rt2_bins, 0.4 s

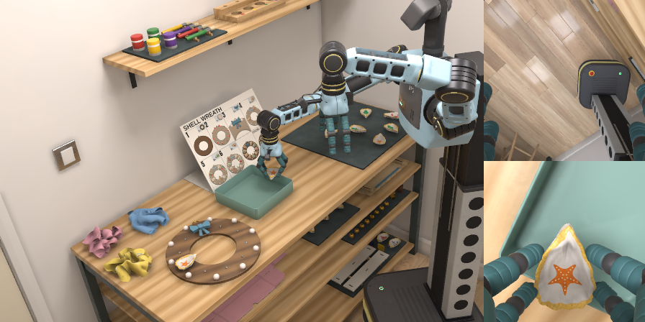R 567 -178 101, 0 0 -100, 96 -27 1, 32, tips 19 -23 131, 19 24 130, -19 32 131, -19 -32 131. L 447 352 528, 0 0 -100, 0 -100 0, 112, tips 19 66 131, 19 -66 131, -19 -66 131, -19 66 131. Base. Camera 722 1563 1242, -2 -85 -53, -99 9 -10

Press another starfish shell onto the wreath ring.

0 130 129 127 128 128 128 216 128 128 128 128 128 128 128 128 128 128 128 128 130 129 127 128 128 128 0 128 128 128 128 128 128 128 128 128 128 128 128 175 169 128
